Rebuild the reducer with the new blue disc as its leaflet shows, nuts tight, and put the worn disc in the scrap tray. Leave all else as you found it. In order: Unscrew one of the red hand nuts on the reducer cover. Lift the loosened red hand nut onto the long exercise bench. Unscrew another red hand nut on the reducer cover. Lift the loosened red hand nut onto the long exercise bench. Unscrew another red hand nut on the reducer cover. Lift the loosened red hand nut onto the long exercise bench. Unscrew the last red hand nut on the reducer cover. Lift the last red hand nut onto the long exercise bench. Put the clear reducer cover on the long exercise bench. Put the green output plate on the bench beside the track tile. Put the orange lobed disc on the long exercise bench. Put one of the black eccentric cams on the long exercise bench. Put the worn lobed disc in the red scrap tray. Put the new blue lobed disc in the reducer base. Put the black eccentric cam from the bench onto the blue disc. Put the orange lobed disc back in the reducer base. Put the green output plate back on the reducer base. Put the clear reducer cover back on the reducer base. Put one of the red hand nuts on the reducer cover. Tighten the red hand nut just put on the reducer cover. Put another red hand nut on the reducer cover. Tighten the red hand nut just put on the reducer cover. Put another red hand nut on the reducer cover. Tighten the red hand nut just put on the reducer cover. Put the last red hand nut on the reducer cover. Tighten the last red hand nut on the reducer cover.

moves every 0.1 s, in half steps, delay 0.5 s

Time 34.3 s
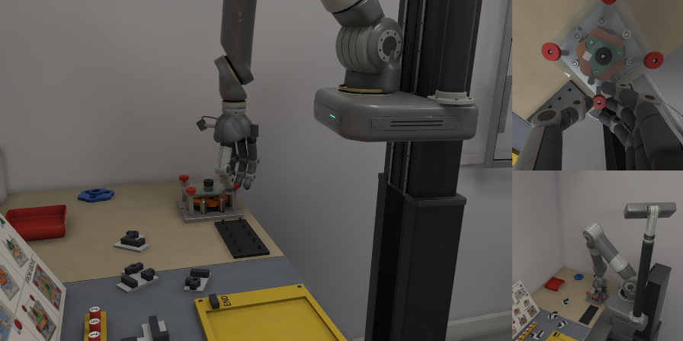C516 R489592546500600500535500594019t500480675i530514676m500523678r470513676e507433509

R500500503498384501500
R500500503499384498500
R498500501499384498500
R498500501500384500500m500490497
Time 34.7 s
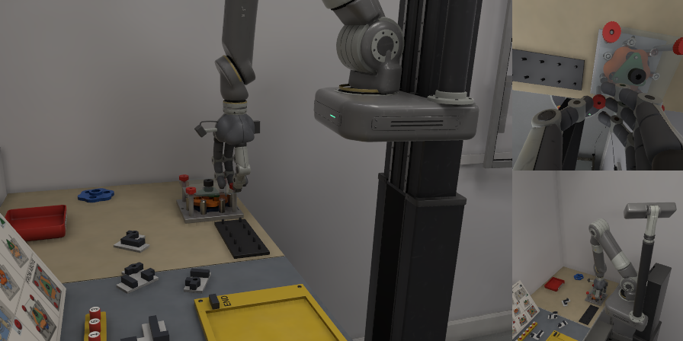C516 R489592546501600500442500581019t500480675i530514676m500523678r470513676e509429523

R497500503500384500500
R497500503500384500500
R498500501500384500500i500499500
R497500500500386500500
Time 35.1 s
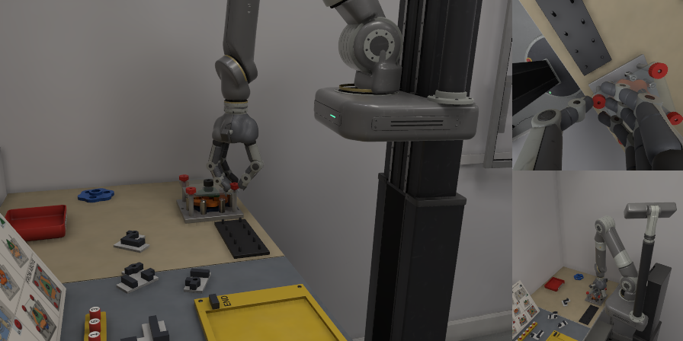C516 R490592546500600500400500506019t500480675i530514676m500523678r470513676e510427534

R497500500499386498500
R497500500500384500500e500500516
R499500498500384500500
R499500498500384500500
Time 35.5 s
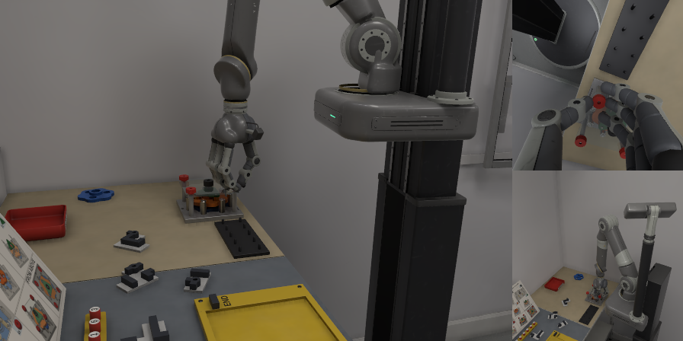C516 R489592547500600500433500426019t500480675i530514676m500523678r470513676e511426540

R499500498500384500500
R499500498500386500500m500489497
R500500497500386500500
R500500497500394500500r500499500
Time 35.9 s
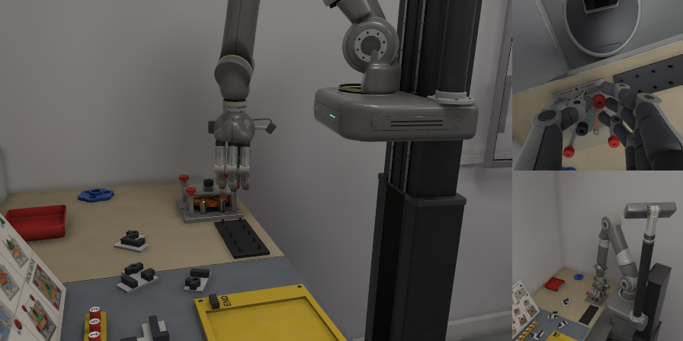C516 R489592547500600500504500400019t500481675i530513676m500523678r470513676e511426544

R502500499500422500500
R502500499500452500500
R500500500500478500500
hold
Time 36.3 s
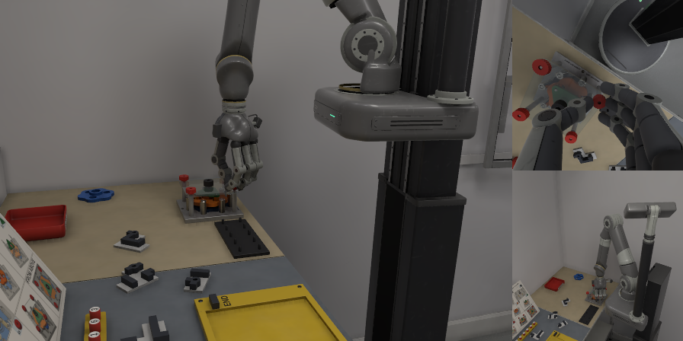C516 R488592547500600500581500441019t500481675i530513676m500523678r470513676e512427549

hold
Rt500506498m500492498
R501500502500506500500t500501500m500498500
R501500502500516500500t500499500i500501500m500501500r500501500
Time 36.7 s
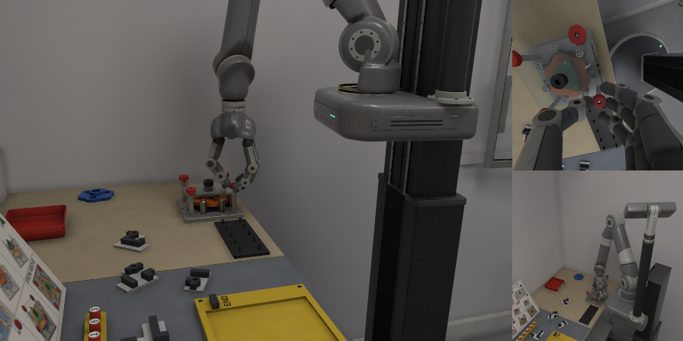C516 R488592546500600500600500501019t500481675i530513676m500523678r470512676e513427554

R501500502500530500500t500498500i500503500m500502500r500503500
R501500502500562500500t500497500i500504500m500504500r500504500
R501500502500594500500t500495500i500508501m500505500r500508501
R501500502500606500500t500493500i500509501m500503499r500510501
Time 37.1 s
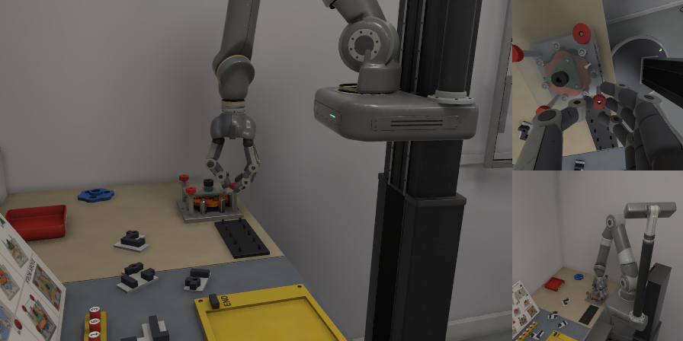C516 R488592546500600500600500501019t500481675i530513676m500523678r470512676e513427554

R501500502500608500500t500494500i500508501m500499499r500509501
R500500500502610499500t500497500i500505501m500498500r500506501
R500500500502610499500i500503501
R500500500500608500500r500502501
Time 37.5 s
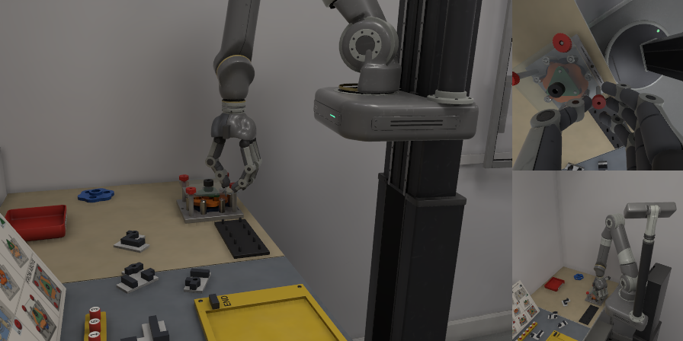C516 R489592547500600500589500455027t500477675i530517676m500527679r470516676e512427551

R503500500500608500500
R503500500500610500500
R502500499500610500500
R502500499500608500500i500501500e497500469
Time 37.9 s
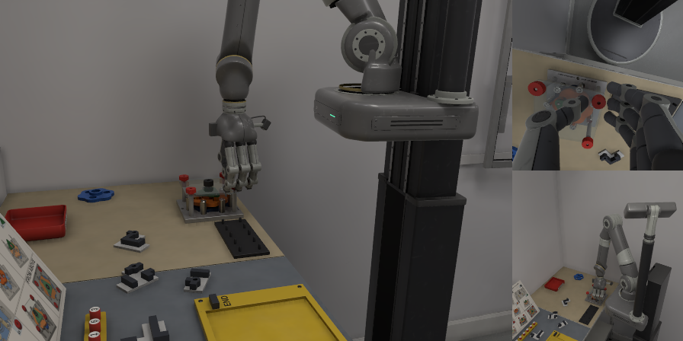C516 R489592547501600500535500406032t500472675i530524677m500527678r470524677e512427547

R503500500500608500500
R503500497500610500500
R502500499500610500500
R500500497500608500500
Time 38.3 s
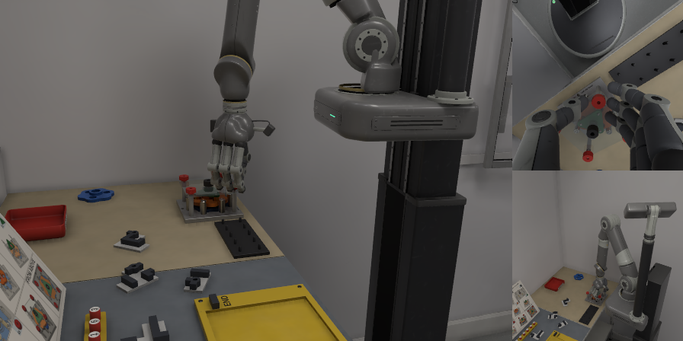C516 R489592547500600500453500412031t500472675i530525678m500526678r470525678e511426542

R500500497500608500500
R500500497500608500500
R499500498500608500500
R499500498500608500500
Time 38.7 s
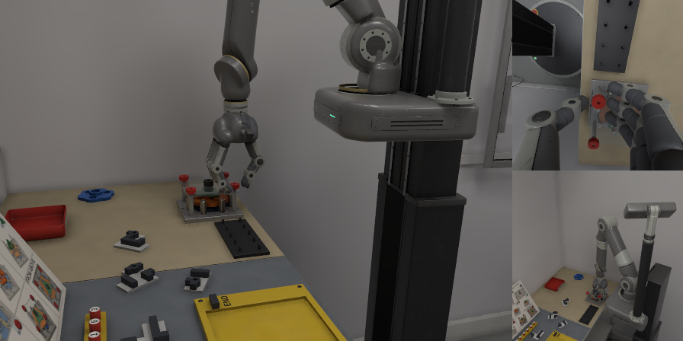C516 R490592547500600500403500477031t500472675i530526678m500526678r470526678e510427536

R499500498500610500500
R499500498500610500500
R497500500500608500500
R497500500500608500500
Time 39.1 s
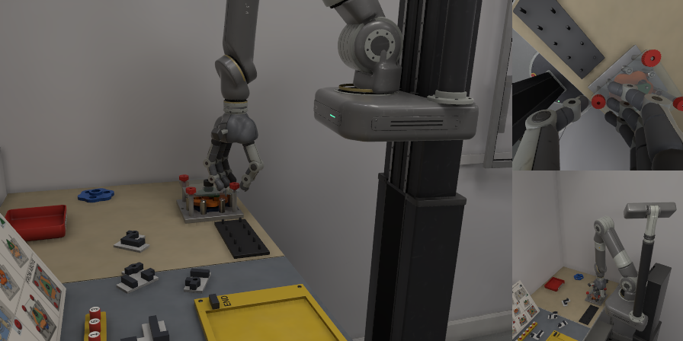C516 R489592546500600500424500565031t500472675i530526678m500526678r470526678e509428527

R498500501502610499500e496520440
R498500501502610499500
R497500500500608500500
R498500501501606502500
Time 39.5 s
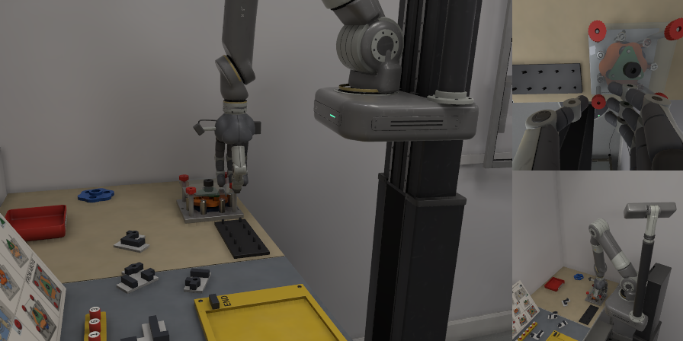C516 R489592546500600500499500600031t500472675i530526678m500526678r470526678e508430516

R500500503500604500500
R501500502500604500500
R498500501500604500500
R500500503500604500500
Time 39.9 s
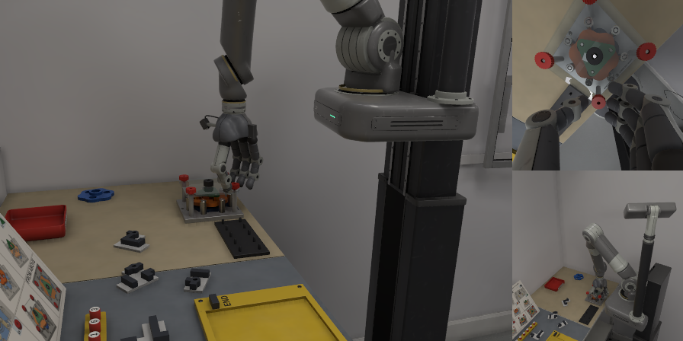C516 R489592546500600500574500567031t500472675i530526678m500526678r470526678e507435505

R501500502502604499500
R501500502502586499500
R500500500500562500500
R498500501500534500500
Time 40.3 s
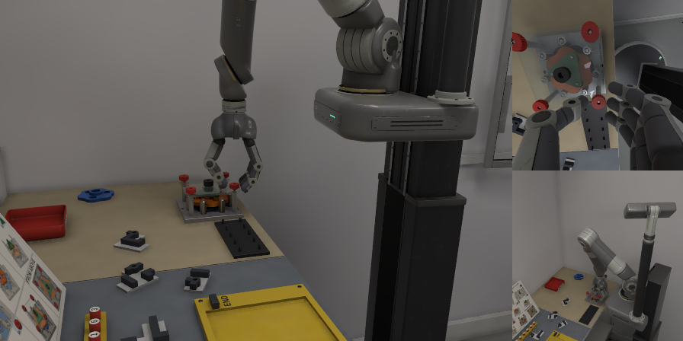C516 R489592546500600500600500503031t500472675i530526678m500526678r470526678e506439498

R500500500500512500500
hold
hold
R501500502500496500500t500501500i500499500m500498500r500498500
